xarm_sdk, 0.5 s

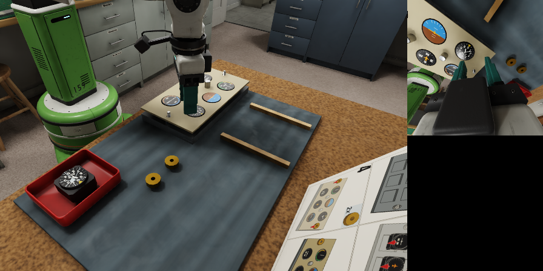R 773 -257 93, 0 0 -100, 67 -74 0, 44. Camera 1037 -670 421, -35 66 -66, 87 50 4
arm.set_servo_cartesian([772.5, -256.8, 92.8, -179.9, -0.1, 42.0])
arm.set_gripper_position(401)

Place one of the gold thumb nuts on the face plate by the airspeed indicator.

arm.set_servo_cartesian([787.3, -305.2, 91.4, -179.9, 0.0, 62.6])
